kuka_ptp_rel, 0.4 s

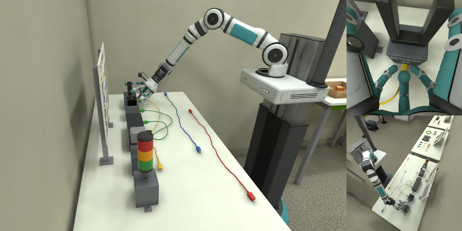R joints 35 61 83 87 30 22, 721 -317 57, 69 12 -72, -48 -67 -57, 94, tips 0 -119 127, 112 -36 129, 14 20 146, 12 -17 93, -24 -8 147. Torso joints 795. Base. Camera 838 958 597, -23 -86 -46, -97 24 5

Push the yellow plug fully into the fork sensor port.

PTP_REL {A1 -0.07, A2 -1.58, A3 4.12, A4 8.61, A5 -1.98, A6 -6.20}
GRIP(93.2)
